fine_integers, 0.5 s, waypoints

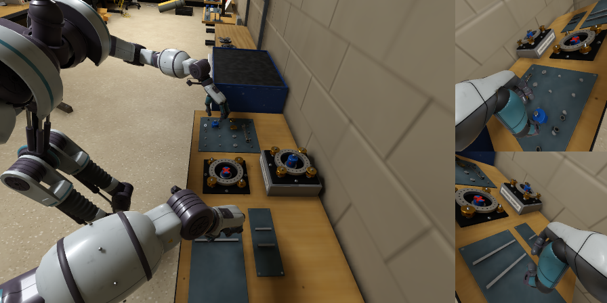R 607 -365 903, -1 1 -100, 91 42 -1, 10, tips 24 37 133, 26 79 135, 8 54 93. L 589 336 882, 0 -1 -100, -87 50 0, 56, tips 21 -20 153, 34 -96 154, 9 -96 154. Base. Camera 548 -707 1554, 9 74 -66, 100 -5 8
60675,-36494,90272,-16864,-26351,23,957,2427,3689,13342,2650,7948,13533,848,5423,9306,58920,33557,88184,15677,-27153,92,5553,2094,-1999,15305,3401,-9551,15440,887,-9633,15407,0,0,0

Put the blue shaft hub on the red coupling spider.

60676,-36491,90269,-16861,-26352,30,970,2433,3678,13343,2648,7966,13542,849,5427,9332,58963,33551,83660,15692,-27171,39,5544,2108,-2009,15306,3397,-9504,15436,884,-9636,15402,1,6,0
